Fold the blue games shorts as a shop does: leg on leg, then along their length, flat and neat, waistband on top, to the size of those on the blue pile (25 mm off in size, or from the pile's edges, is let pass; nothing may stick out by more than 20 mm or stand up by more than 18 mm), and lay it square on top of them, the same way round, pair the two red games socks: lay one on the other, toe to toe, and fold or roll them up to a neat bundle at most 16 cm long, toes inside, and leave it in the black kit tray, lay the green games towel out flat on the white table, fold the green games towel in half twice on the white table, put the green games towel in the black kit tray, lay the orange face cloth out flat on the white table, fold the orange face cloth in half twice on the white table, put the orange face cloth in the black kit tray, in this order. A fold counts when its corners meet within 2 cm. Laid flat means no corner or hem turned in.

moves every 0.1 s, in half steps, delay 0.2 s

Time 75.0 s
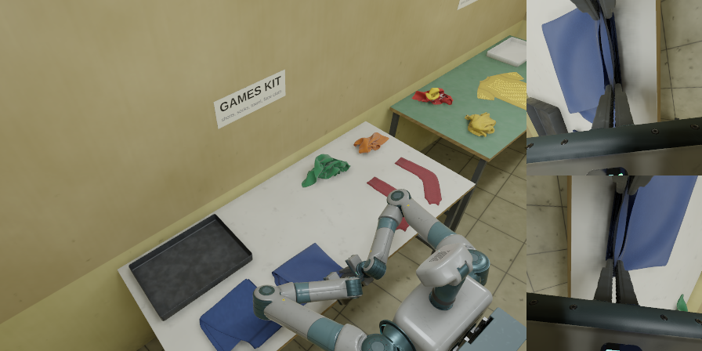C544 R566895492465582545450443565007e632826532 L540895471465582546550557435004e482827422

L501498498
hold
L501500498
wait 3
R506502492503500502500 L506500492503500502500e504500505
R511504486506500505500 L512502484505500504500
R516506479506500505500 L517504478506500505500
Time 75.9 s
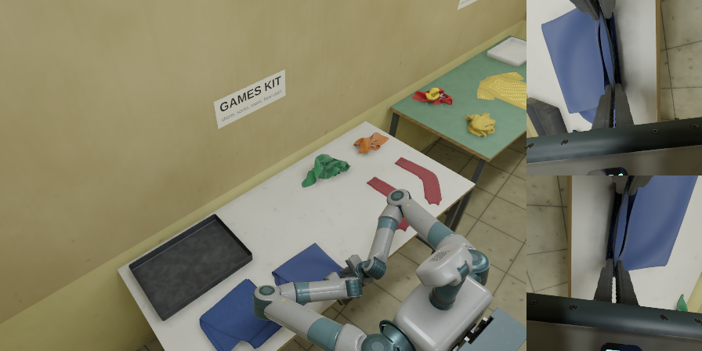C544 R566895492465582545450443565007e632826532 L540895471465582546550557435004e483827422

R517504478506500505500 L517504478506500505500
L513504483
R507500490503500502500 L507502490503500502500
hold
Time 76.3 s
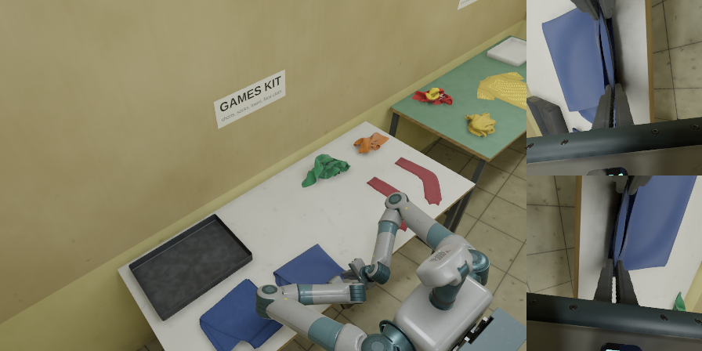C544 R568896489463580548452439563007e630829531 L543896468463579548548561437004e485830424

hold
hold
R501500498500500500532 L501498498500500500534
hold
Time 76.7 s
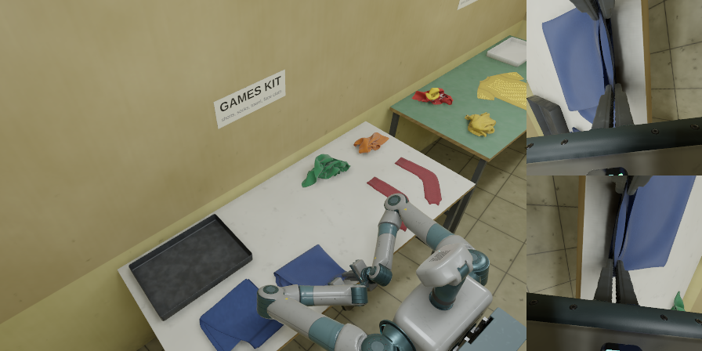C544 R569896488462579549452438563007e630831530 L543896468463579549548562437004e486831424

R501498498498500499500 L501498498498500499500
hold
R501496498 L501496498498500499500
R502496497497500498500 L502496497498500499500
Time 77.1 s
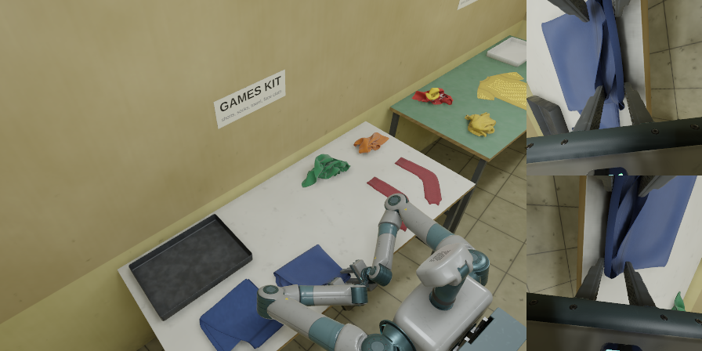C544 R569896488463579548452439563039e630831531 L543896468463579549548561437038e486831424

R506494492492500494500 L506494492492500494500
R511490486486500489500 L511490486486500489500
R515484481483500487500 L513484480483500487500
R517476475481500485500 L517476475481500485500
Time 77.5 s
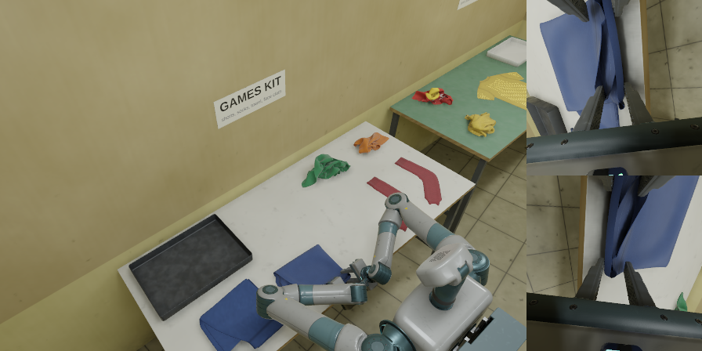C544 R569896488465581546451442565039e630830531 L544896467465581546549558435038e485830424

R517470478479500484500 L517472475479500484500
R516466479479500484500 L513466477479500484500
R513464487479500484500 L505464484479500484500
R510462497479500481500 L497462488478500483500
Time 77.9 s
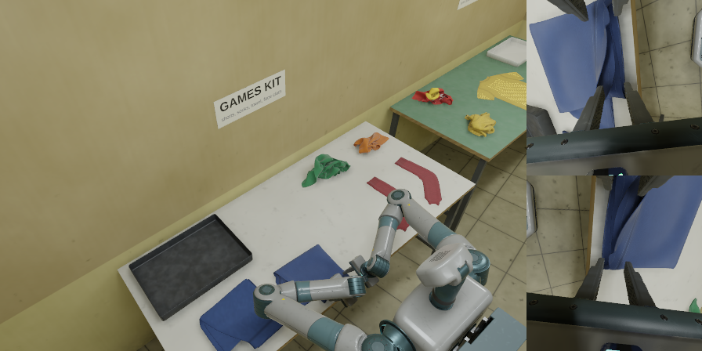C544 R572891484473590535446456571039e632824533 L546892463473590535554544429038e482825422

R510456507479500481500 L486458489478500483500
R511452516478500483500 L476452489478500483500
R511444526478500483500 L466444492478500483500
R512440534477500485500e556440515 L459438494479500481500
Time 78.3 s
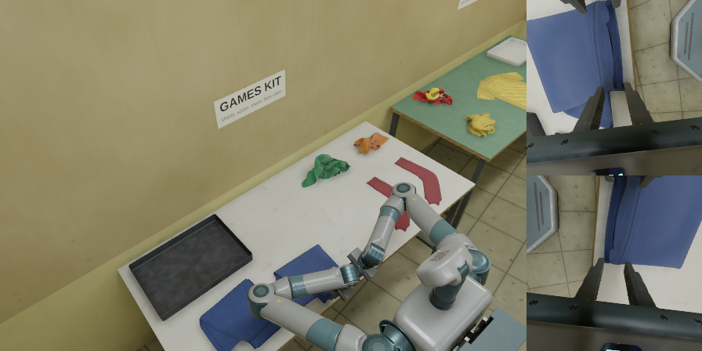C544 R574886484482595525442469575039e635818535 L545886461481595525557531424038e479820419

R511436541477500485500 L450434497479500481500
R509436544479500484500 L447436497479500484500
R506452532486500489500 L461452498486500489500
R503472515492500494500 L480474497492500494500
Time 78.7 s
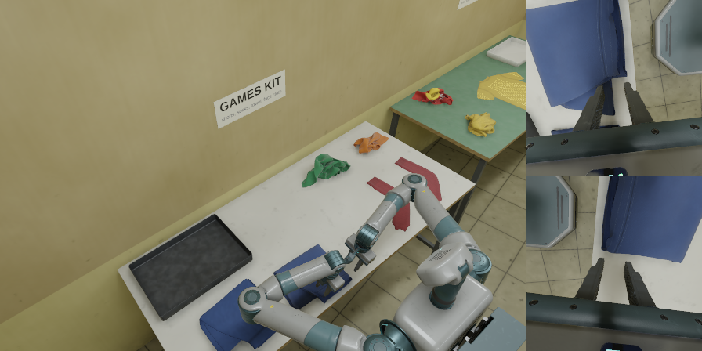C544 R575876490491599512440485579039e644808538 L538876461491599512560515421038e472810410

hold
R503496500 L498496499
hold
hold
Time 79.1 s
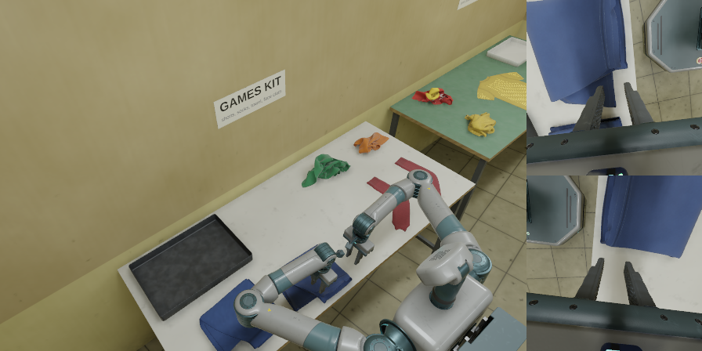C544 R576871494495600507440491579039e648803539 L534871461495600507560509421038e469806405

R494500505500500500522 L494500505500500500522
R485500513498502499500 L483500515
R468502528 L467502533498500499500
R453502542497502498500 L452502546497502498500
R439506554495502496500 L438506561495502496500
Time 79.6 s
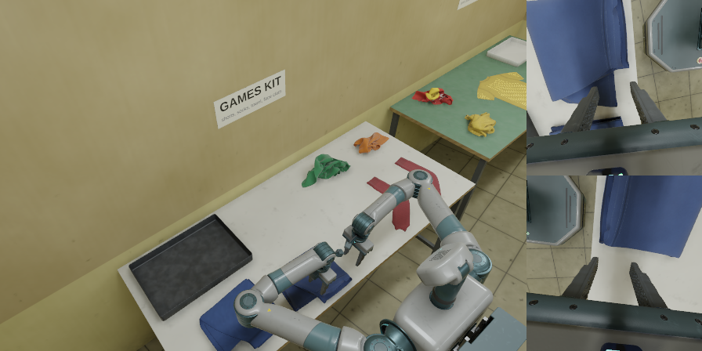C544 R574871495495600506440492580061e647803539 L532871462495600507560509421060e469806405

R431510560495502496500 L432508569495502496500
R430514562495502496500 L430512572495502496500
R431516560495502496500 L431516570495504496500
R436518557497504498500 L434520566495504496500
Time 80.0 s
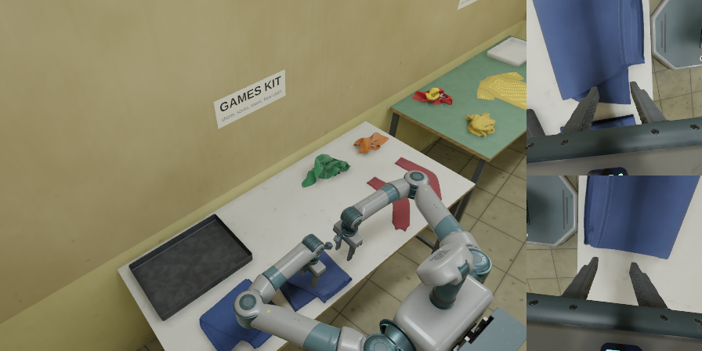C544 R564873504498600503441496580061e642805538 L522873473497600504559504420060e469807406

R439522554497504498500 L438522561495504496500
R442526549497504498500 L443526557497502498500
R446528547495502496500e451514485 L446528554497502498500e517508531
R449532544495502496500e451514485 L451530551497502498500e520510533
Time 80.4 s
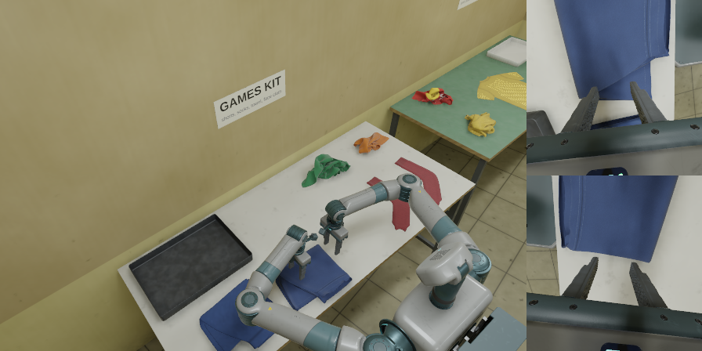C544 R554876513500600500442500581061e636807536 L512876483500600500558500418060e471808408

R453534542495502496500 L456532547495504496500
R455540539497502498500 L460540542495502496500
R458546536497502498500 L464548540495502496500
R465558529497502498500 L469558534497500498500
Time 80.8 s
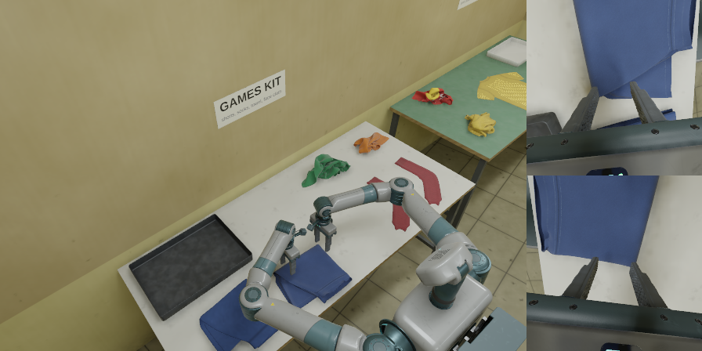C544 R545881521503600497443505582061e628809534 L503881492503600497557496418060e474810413

R473568522497500498500 L478568526497500498500
R485572513498500499500 L486572515
R495568506 L495568506
R500552500 L499554502
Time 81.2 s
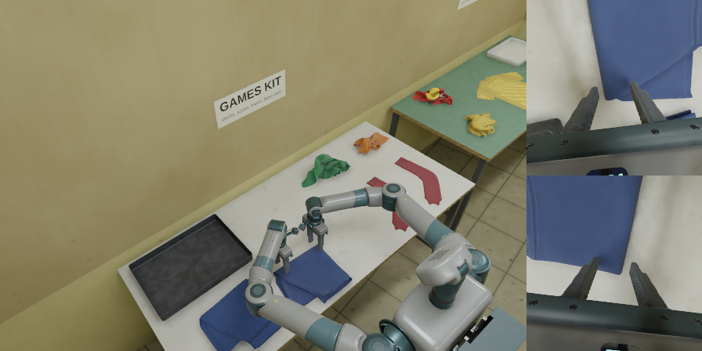C544 R539891527505600493444508582061e620815530 L497891498505600493556491418060e478815419

R501536498 L501536498
R501520498 L501518498
hold
hold
